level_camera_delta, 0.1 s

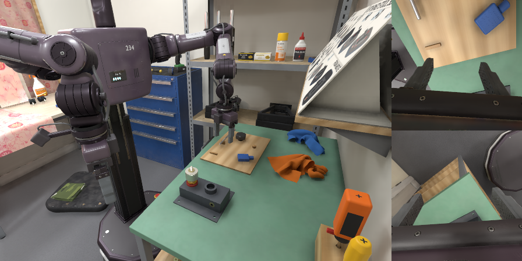R -228 314 379, 0 100 0, -50 0 87, 110. L 106 411 772, 0 100 0, 61 0 -79, 73. Camera 534, -2 44 90, 100 4 0

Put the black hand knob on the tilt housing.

R500500500 L528509543501500500500
